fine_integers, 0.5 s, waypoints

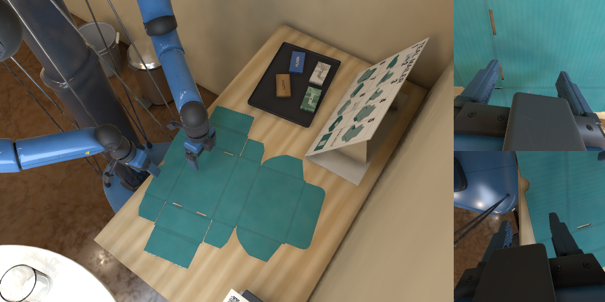R 176 -132 850, 22 13 -97, 97 4 23, 60. L 310 -4 844, 2 -1 -100, -12 -99 1, 92. Base. Camera 667 -453 1912, -24 41 -88, 90 44 -4
17581,-13230,84966,20929,22153,3827,5986,30976,-425,84371,31280,-1829,321,9200,0,0,0

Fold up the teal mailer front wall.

21179,-13178,85328,21299,22482,2105,6000,26546,2145,85799,29336,-8408,2205,9200,-18,-2,-1
